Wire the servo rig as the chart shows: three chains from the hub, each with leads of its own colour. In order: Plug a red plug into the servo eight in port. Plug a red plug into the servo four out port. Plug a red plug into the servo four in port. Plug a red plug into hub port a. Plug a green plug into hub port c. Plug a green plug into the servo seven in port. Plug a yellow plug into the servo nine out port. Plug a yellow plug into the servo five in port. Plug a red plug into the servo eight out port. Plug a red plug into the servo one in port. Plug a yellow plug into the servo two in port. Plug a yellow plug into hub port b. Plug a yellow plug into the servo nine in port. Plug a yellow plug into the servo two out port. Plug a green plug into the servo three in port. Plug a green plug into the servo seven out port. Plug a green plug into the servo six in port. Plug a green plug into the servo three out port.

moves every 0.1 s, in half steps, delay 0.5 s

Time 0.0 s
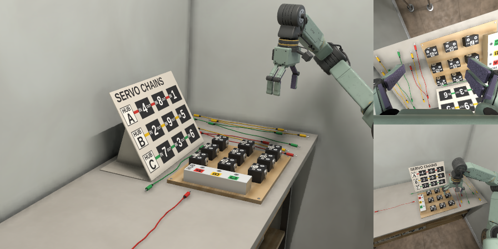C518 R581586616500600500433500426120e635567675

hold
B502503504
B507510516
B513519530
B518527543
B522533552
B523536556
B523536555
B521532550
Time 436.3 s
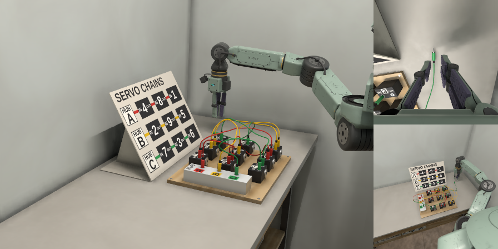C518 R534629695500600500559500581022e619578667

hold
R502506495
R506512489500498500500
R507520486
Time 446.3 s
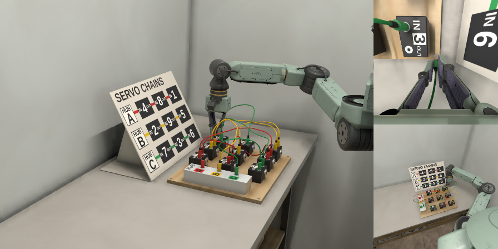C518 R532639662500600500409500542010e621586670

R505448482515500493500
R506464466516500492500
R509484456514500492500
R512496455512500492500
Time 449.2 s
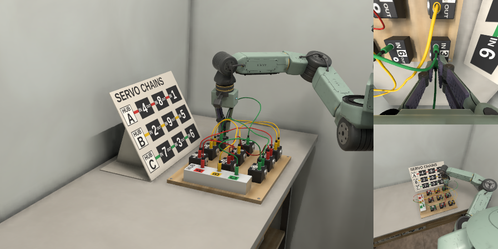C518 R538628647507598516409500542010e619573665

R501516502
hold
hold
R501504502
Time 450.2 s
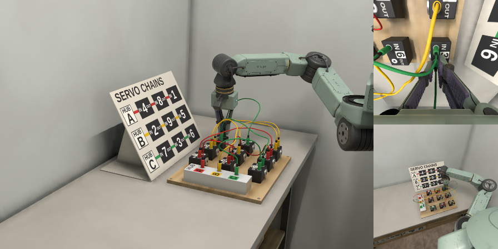C518 R538630647507598516409500542010e619574665

hold
R502496504502500499514
R502496504502500499506
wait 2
R500500500500500500506
R498496501
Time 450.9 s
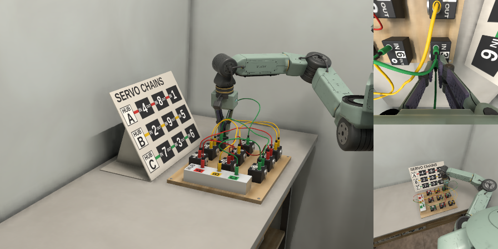C518 R538630647507599516409500542010e619574665

R499492503
hold
hold
R500500500
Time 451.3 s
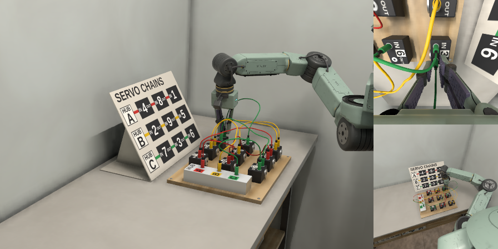C518 R538629648507598516409500542016e619574665

hold
hold
hold
R499484498
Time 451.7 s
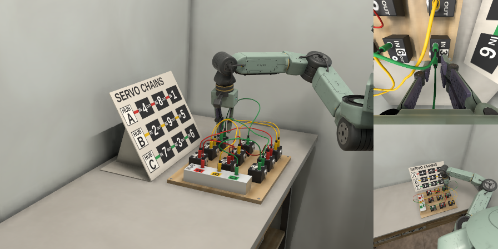C518 R538628648507598516409500542022e619573665

R499468498
R499462498
R497460499500500500504
R498454501498500501500
R500450500496500502500
R501440502493500503500
R501434502491500504503
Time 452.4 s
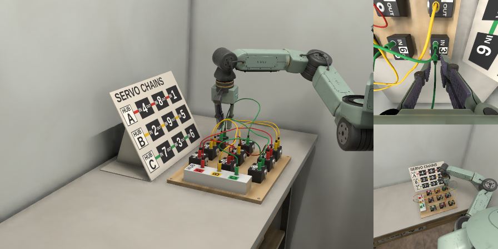C518 R538624648507598516409500542022e619572664

R503436501490500502500
R504442500490500502508
R511448506493500503500
R522454510495502503512
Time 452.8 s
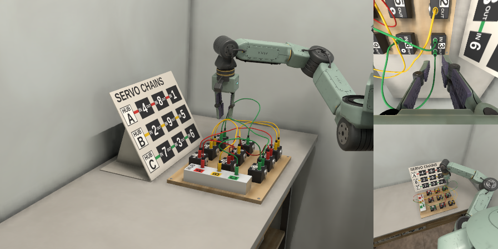C518 R537611648506599513409500542026e620567662

R535458515496500502500
R545462521496500502511
R551468525496500502500
R553476524496500500509
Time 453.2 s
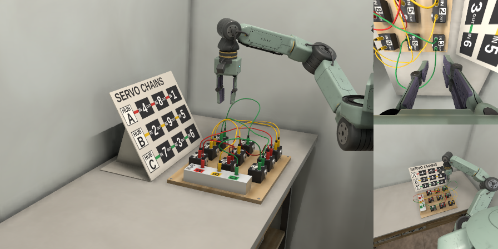C518 R539598648503600506409500542037e622564661

R551482525496500500500
R551486525496500502506
R550488523
R544492519497500499500
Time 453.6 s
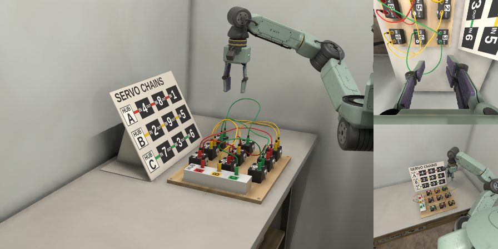C518 R548589652501600503409499542051e630563661

R527496512
hold
hold
hold
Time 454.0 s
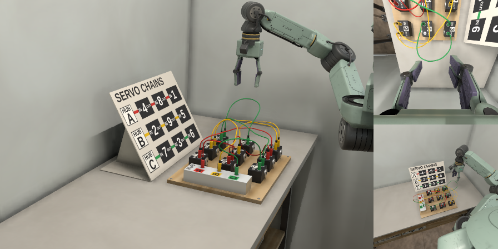C518 R558586657500600501409499542060e638564662

hold
hold
hold
hold
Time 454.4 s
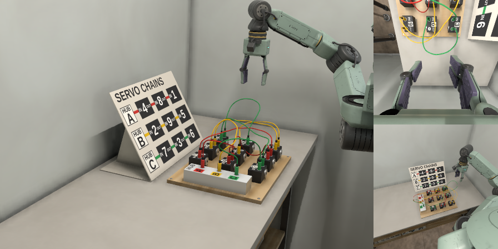C518 R563585659500600500409500542060e643565662

hold
hold
hold
hold
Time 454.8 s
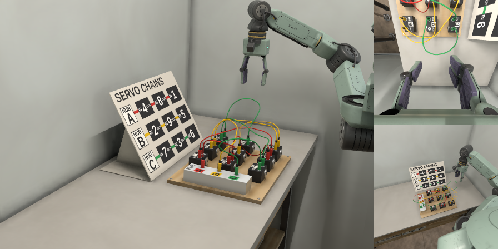C518 R563585659500600500409500542060e643565662

hold
hold
hold
hold
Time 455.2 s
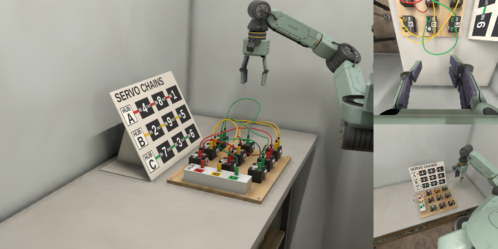C518 R563585659500600500409500542060e643565662

done
